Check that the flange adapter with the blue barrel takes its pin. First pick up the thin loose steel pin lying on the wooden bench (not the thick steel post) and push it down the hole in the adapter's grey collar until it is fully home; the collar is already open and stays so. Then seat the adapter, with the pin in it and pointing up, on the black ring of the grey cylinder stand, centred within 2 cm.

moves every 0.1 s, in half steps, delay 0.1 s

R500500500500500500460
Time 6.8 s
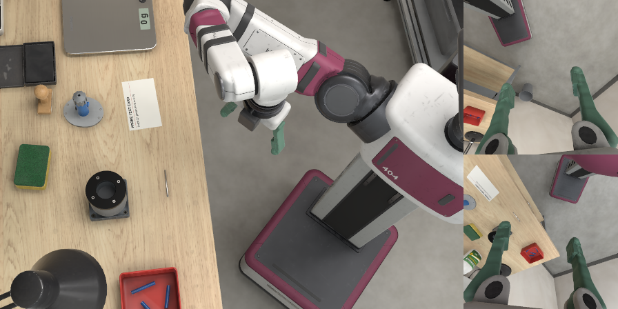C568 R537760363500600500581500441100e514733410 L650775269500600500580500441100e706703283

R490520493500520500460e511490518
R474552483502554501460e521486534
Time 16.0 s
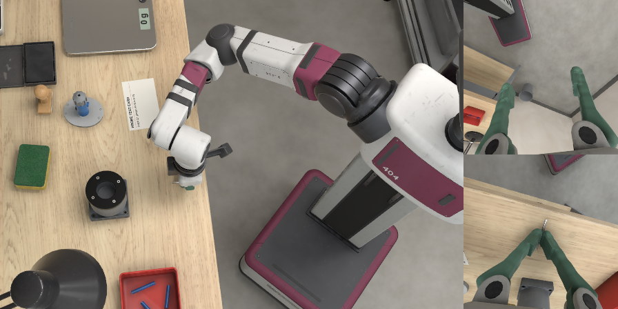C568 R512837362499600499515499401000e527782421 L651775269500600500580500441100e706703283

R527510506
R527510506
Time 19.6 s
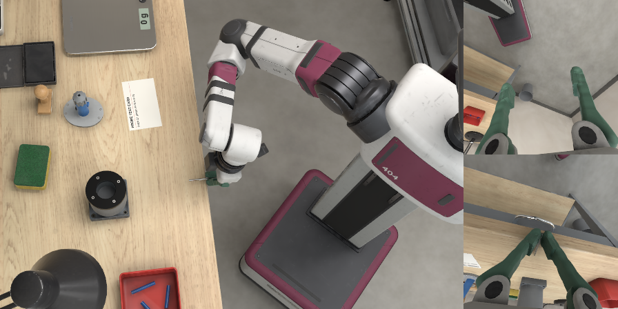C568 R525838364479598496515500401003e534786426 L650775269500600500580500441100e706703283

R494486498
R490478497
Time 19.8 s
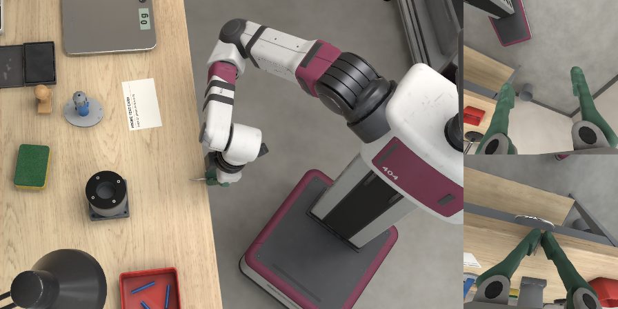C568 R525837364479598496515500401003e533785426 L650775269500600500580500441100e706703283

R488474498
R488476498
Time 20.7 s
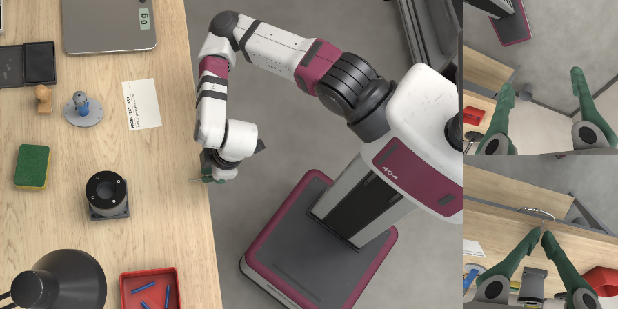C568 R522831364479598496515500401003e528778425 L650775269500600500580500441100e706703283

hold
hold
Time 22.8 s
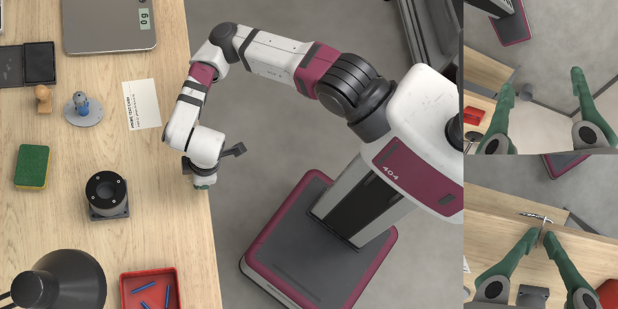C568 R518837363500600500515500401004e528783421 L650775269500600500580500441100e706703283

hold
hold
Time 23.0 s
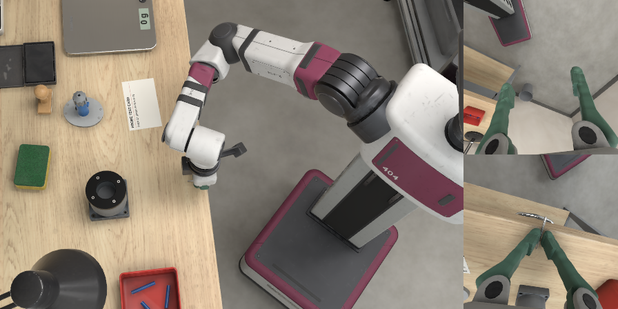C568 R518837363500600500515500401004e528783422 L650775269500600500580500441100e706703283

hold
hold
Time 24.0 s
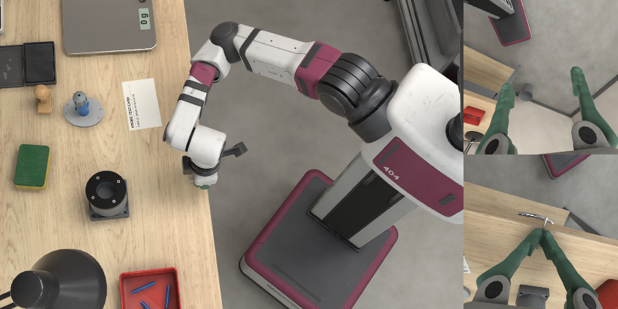C568 R519837363499600500515500401000e528783422 L651775269500600500580500441100e706703283

R505506504
R503500503
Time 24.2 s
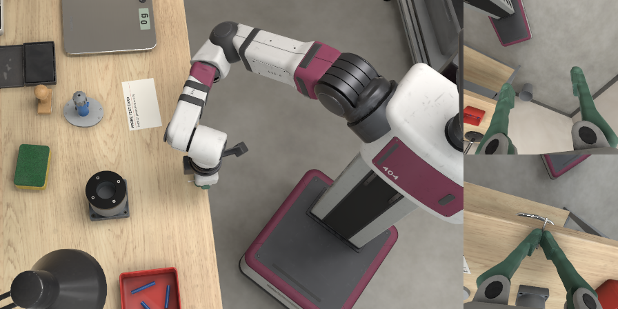C568 R519837363499600500515500401000e528783422 L650775269500600500580500441100e706703283

R501496503501500498514
R500496500500500500507
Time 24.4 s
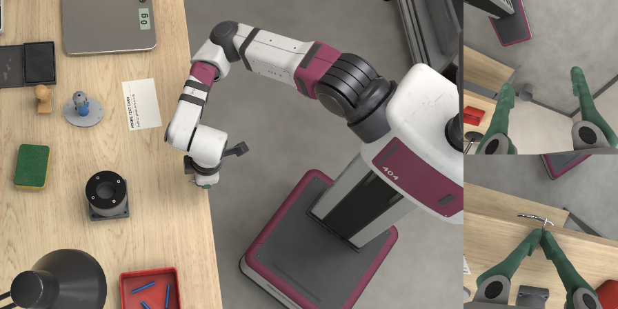C568 R519837363500600500515500401000e528782422 L650775269500600500580500441100e706703283

hold
hold
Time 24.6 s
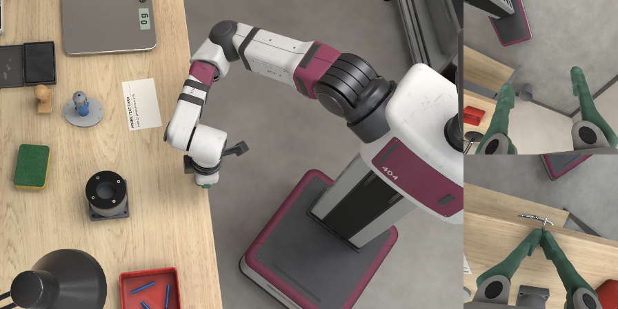C568 R519837363500600500515500401001e528782422 L650775269500600500580500441100e706703283

hold
hold
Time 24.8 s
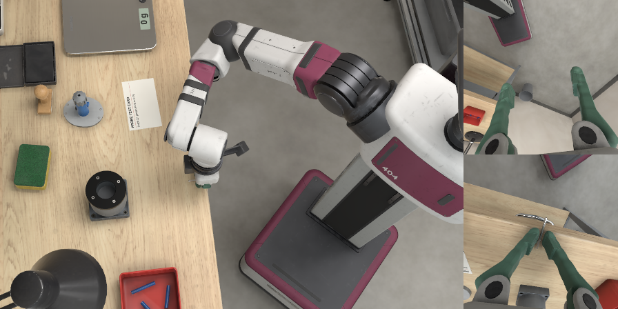C568 R519837363500600500515500401013e528782422 L650775269500600500580500441100e706703283

hold
hold
R514500502498500512500
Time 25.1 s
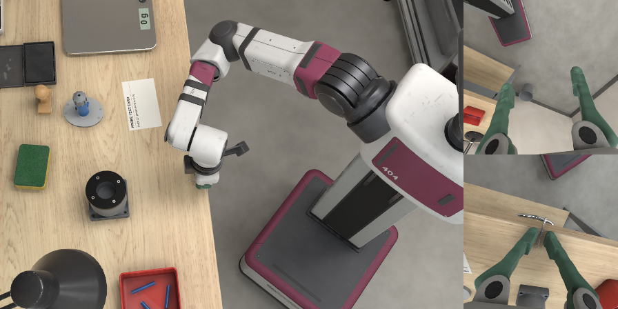C568 R519837363500600500515500401013e528782422 L650775269500600500580500441100e706703283

R526500504496500526500
R526504504496500528500
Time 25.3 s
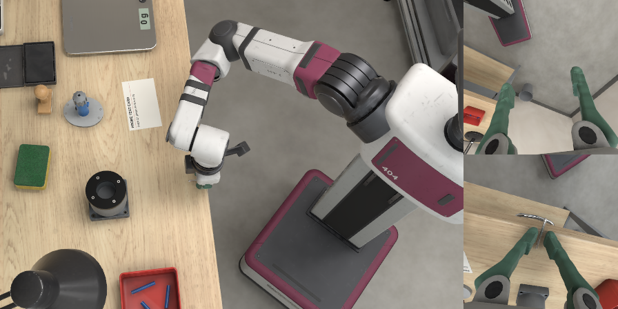C568 R521837363493600499515500401013e530783424 L650775269500600500580500441100e706703283

R520506502496500520500
R510506501498500512500
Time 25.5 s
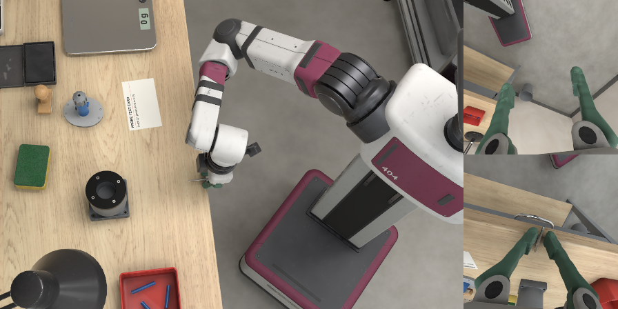C568 R524837364483599497515500401013e533786425 L650775269500600500580500441100e706703283

R504506501
hold
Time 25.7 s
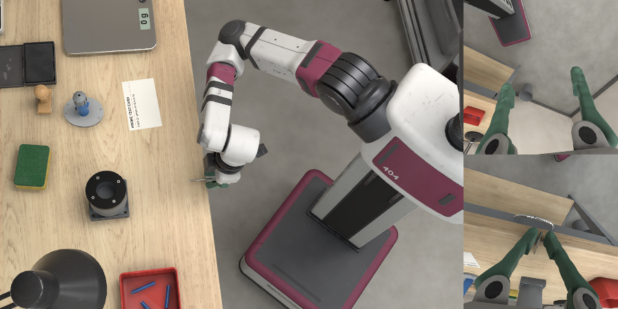C568 R525838364479598497515500401013e534787425 L651775269500600500580500441100e706703283

R500502500500500500487
hold
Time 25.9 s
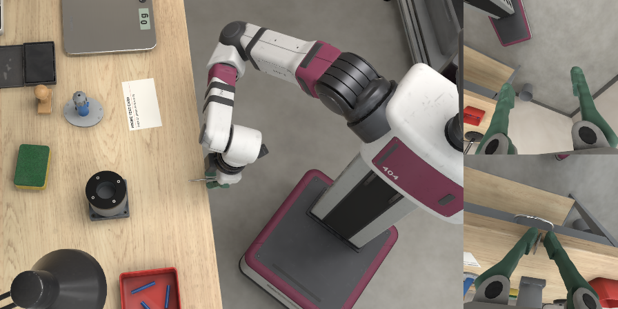C568 R525838364479598497515500401013e534787425 L650775269500600500580500441100e706703283

hold
hold
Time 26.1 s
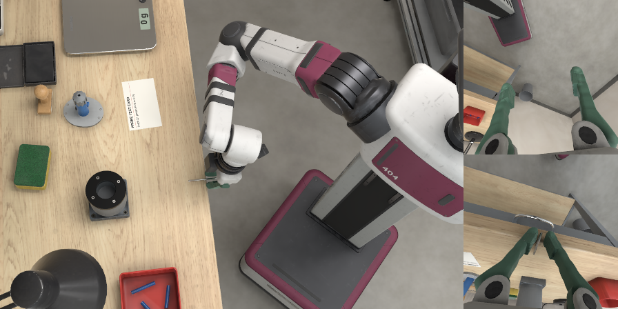C568 R525838364479598497515500401013e534787425 L650775269500600500580500441100e706703283

hold
hold
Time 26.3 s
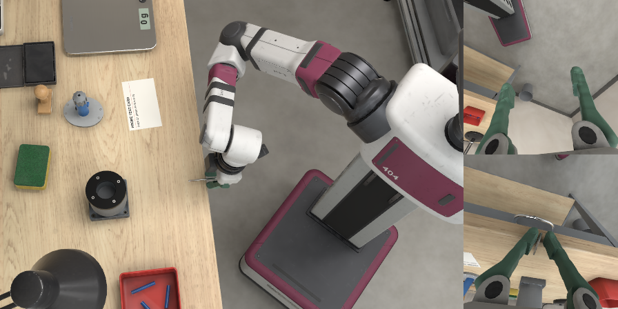C568 R525838364479598497515500401005e534787425 L650775269500600500580500441100e706703283

hold
hold
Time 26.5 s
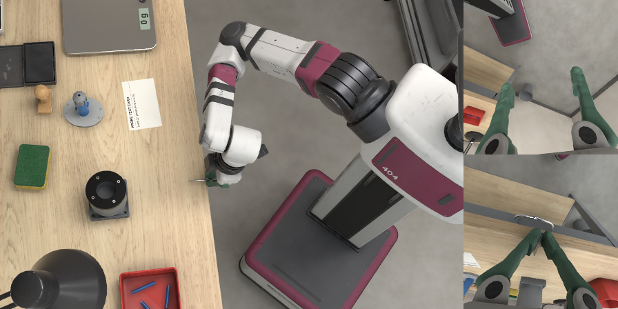C568 R525838364479598497515500401003e534787425 L650775269500600500580500441100e706703283

R498496499
R496490499
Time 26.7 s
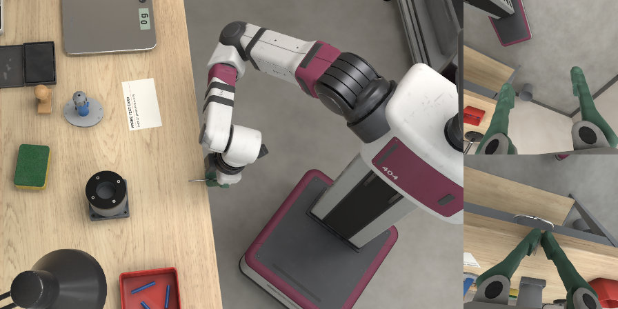C568 R525838364479598497515500401003e534787425 L650775269500600500580500441100e706703283

R492484500
R488476498
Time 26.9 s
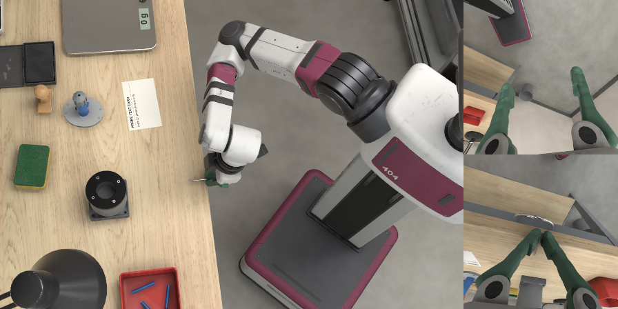C568 R525837364479598497515500401003e532785425 L650775269500600500580500441100e706703283

R488474498
R492478500
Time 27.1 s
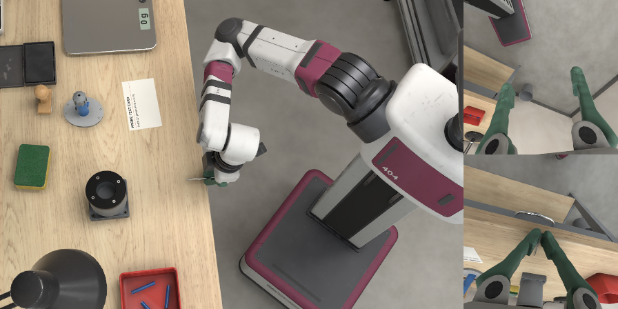C568 R523834363479598497515500401003e529781425 L650775269500600500580500441100e706703283

R494486498
R498494499
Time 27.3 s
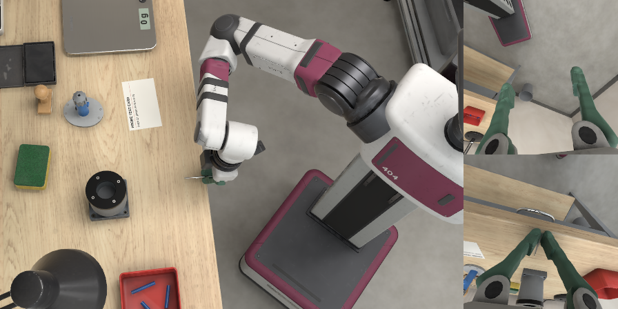C568 R522832363479598497515500401003e528779424 L650775269500600500580500441100e706703283

hold
hold
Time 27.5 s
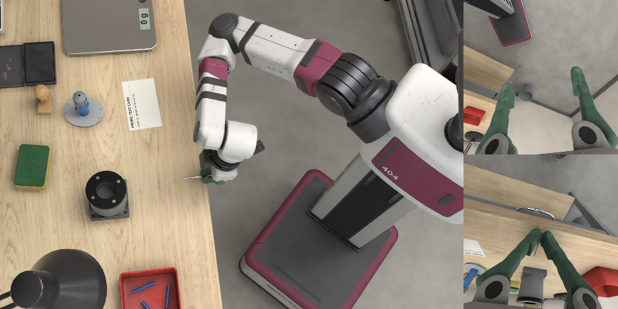C568 R522831363479598497515500401003e528779424 L650775269500600500580500441100e706703283

hold
R489494488489510495500
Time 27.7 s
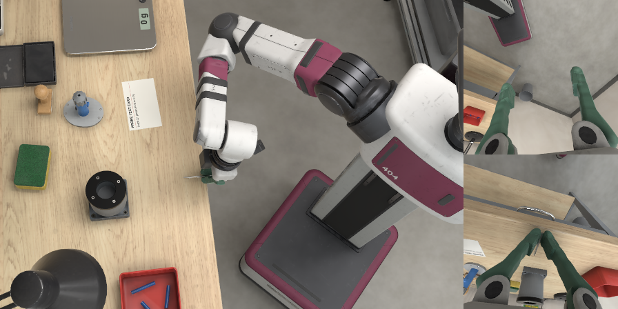C568 R522831363479598497515500401003e528779424 L650775269500600500580500441100e706703283

R477488478480522490500
R474488475476526489500
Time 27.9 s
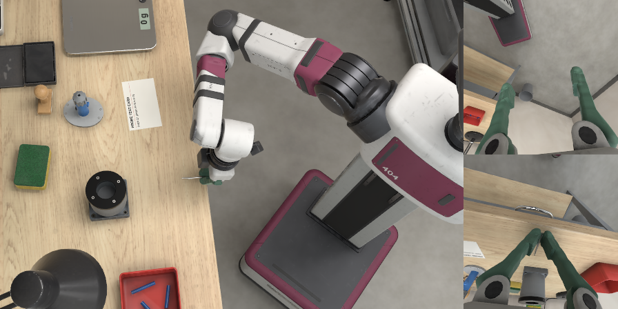C568 R520830361483598492507493401003e526774425 L650775269500600500580500441100e706703283

R474490475474526490500
R475492478474526490500
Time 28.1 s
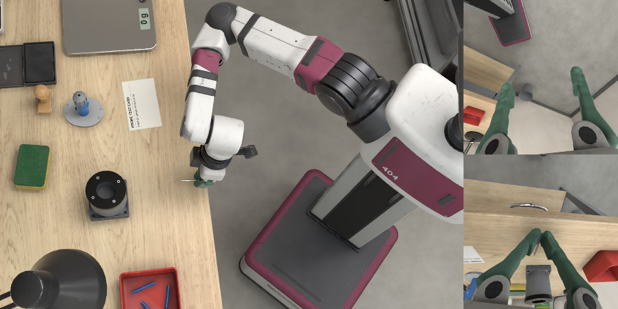C568 R517829358485598484496483401003e525769426 L650775269500600500580500441100e706703283

R477494480474526490500
R476494482473526492500
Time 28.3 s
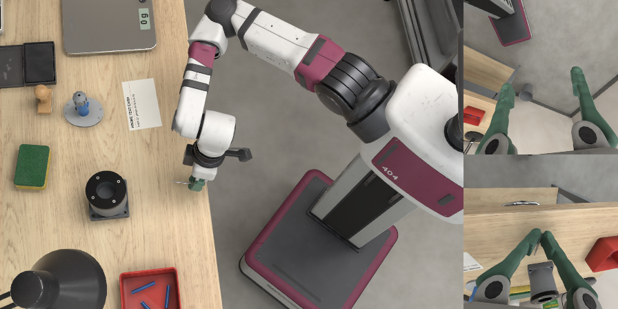C568 R514828356487596476486474404003e525765428 L650775269500600500580500441100e706703283

R474494483473526492500
R475496486474526490500
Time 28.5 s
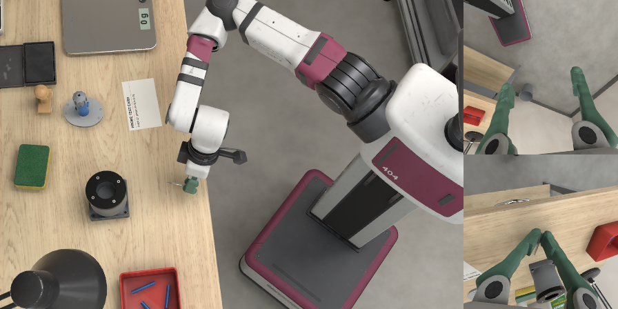C568 R511828354488594468475466409003e525761429 L650775269500600500580500441100e706703283

R474496488474524490500
R474494490475524492500
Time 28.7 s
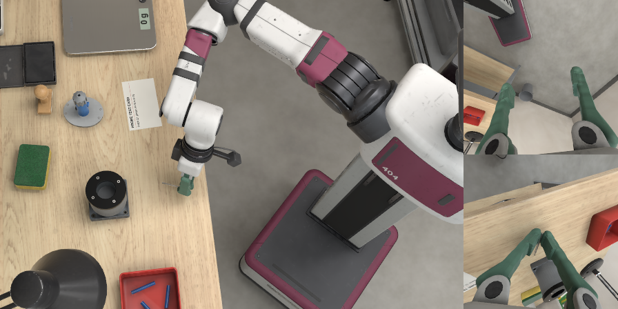C568 R508827353488591460465458416003e526758431 L650775269500600500580500441100e706703283

R475494492475526492500
R475494494475526492500
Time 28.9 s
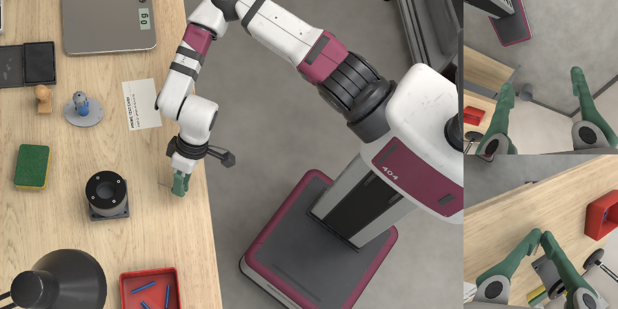C568 R506826352486587453456452424003e526756432 L650775269500600500580500441100e706703283

R474494496475526494500
R475494499475526494500
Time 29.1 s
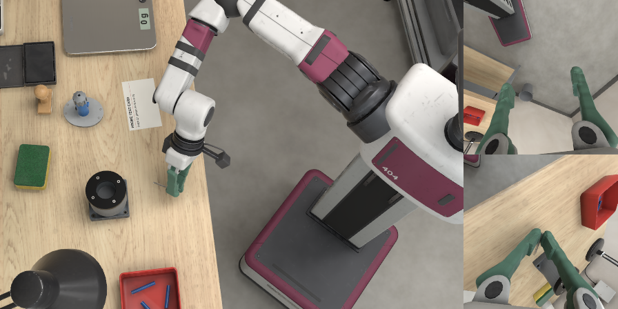C568 R503826352484583446447446434003e528756433 L650775269500600500580500441100e706703283

R477492501475528494500
R476492503474528496500
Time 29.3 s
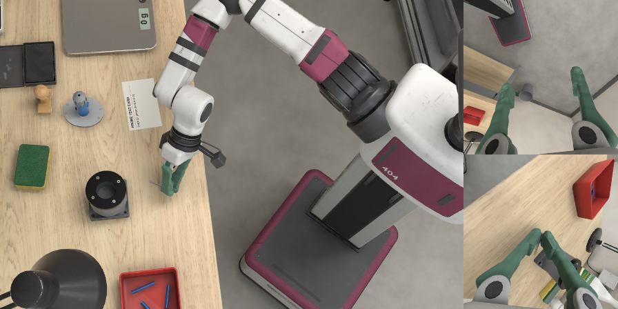C568 R500825352479578440440442445003e529755435 L650775269500600500580500441100e706703283

R475492507476528497500
R474490509476528495500
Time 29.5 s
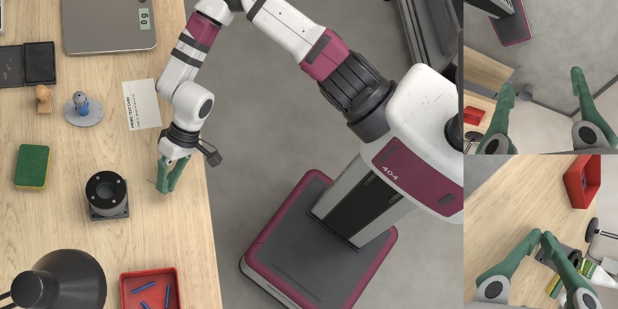C568 R497824352474572436433438458003e531756436 L650775269500600500580500441100e706703283

R476490511476528495500
R475490513478530497500
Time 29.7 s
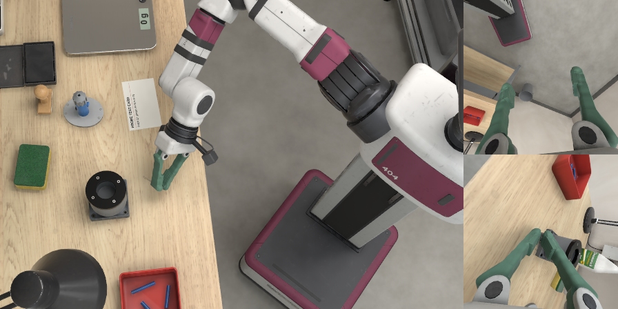C568 R494823353468567433428437471003e533757438 L650775269500600500580500441100e706703283

R474488515477530499500
R474486517478528497500
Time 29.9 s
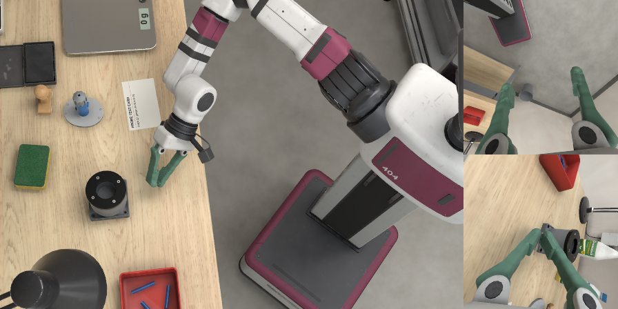C568 R492821355461561431425435485003e534757439 L650775269500600500580500441100e706703283

R473486519478530497500
R473486521478530497500
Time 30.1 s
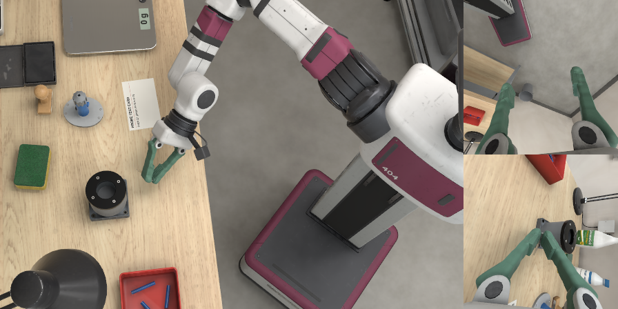C568 R489820357454556431423436499003e537759441 L650775269500600500580500441100e706703283

R472484523478530497500
R471484525480530498500
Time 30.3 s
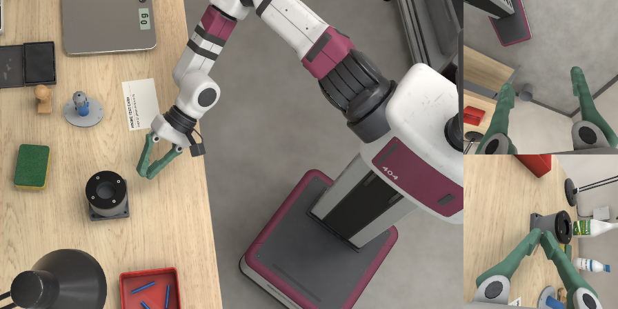C568 R486818359447551433423437513003e538759442 L650775269500600500580500441100e706703283

R469482526479530500500
R469482526479530500500
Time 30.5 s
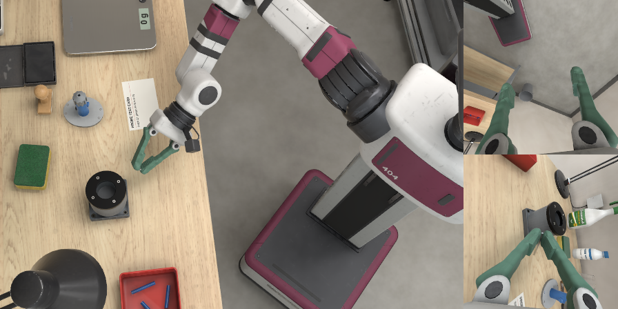C568 R482816362439546435425439527003e539760443 L650775269500600500580500441100e706703283

R468482528478530497500
R468482528478532497500
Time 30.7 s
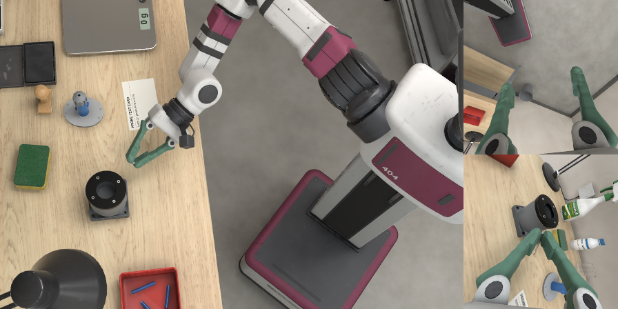C568 R479814365433542439428443540003e540761444 L650775269500600500580500441100e706703283

R468482528479532500500
R468480530479530500500
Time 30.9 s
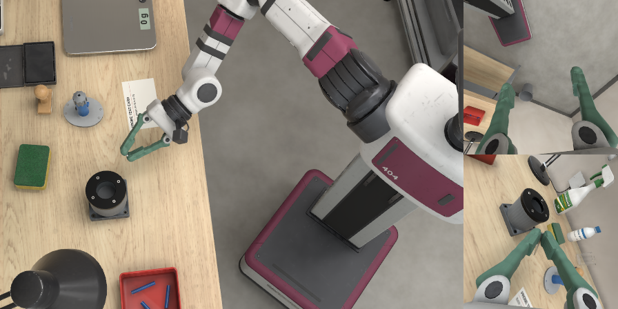C568 R475812368426537444434447553003e542763444 L650775269500600500580500441100e706703283

R469480532479530500500
R467480532479530500500
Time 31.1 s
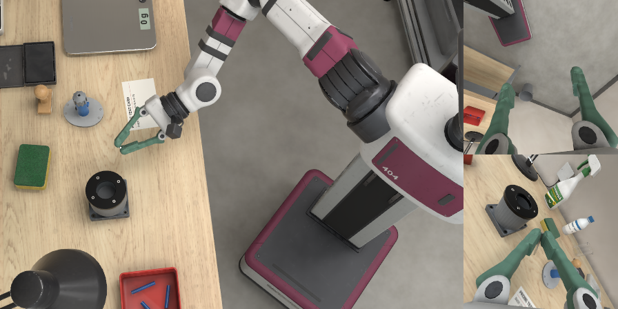C568 R472810372420533450440452564003e543764444 L650775269500600500580500441100e706703283

R467480532479530500500
R467482534479532500500
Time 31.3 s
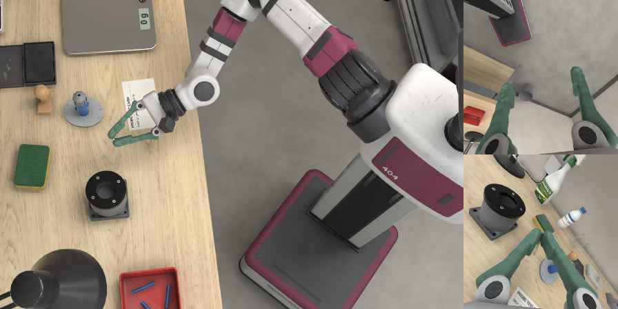C568 R468808375415530457448458574003e543764444 L650775269500600500580500441100e706703283

R468480536479532500500
R468480536479530502500
